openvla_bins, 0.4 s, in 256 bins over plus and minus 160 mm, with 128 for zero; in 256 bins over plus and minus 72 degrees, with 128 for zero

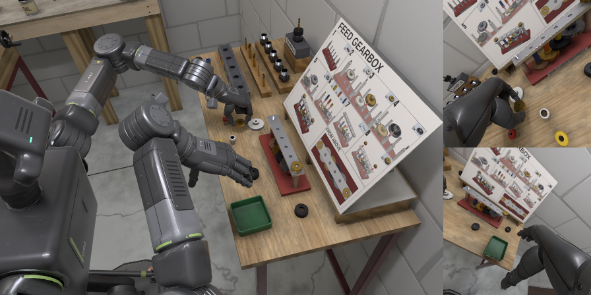R -6 66 711, 10 66 74, 98 -17 2, 96, tips 15 -12 123, 21 106 124, 4 106 125, -13 107 122, -28 104 102. L 58 -83 1053, 10 66 74, -98 21 -6, 12, tips 15 -28 124, 15 -65 125, 7 -45 63, -10 -43 56, -22 -42 51. Base. Camera 782, -10 -66 -74

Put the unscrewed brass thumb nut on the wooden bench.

128 128 128 128 128 128 255 128 128 128 128 128 128 128 128 128 128 128 128 128 128 128 129 136 137 128 128 128 0 128 128 128 128 128 128 128 128 128 128 128 128 128 128 128 128 128 128
